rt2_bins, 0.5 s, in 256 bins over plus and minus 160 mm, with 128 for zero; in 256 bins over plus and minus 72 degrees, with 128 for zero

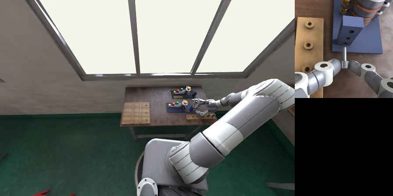R 512 -253 791, 10 60 -80, 99 3 14, 10, tips 0 -17 175, 30 95 176, 0 16 177, -30 95 176. Base. Camera 13 164 1597, 59 6 -81, 10 -100 0

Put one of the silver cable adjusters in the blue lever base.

0 128 132 127 128 128 128 255 128 128 128 128 128 128 128 128 128 128 128 128 128 128 128
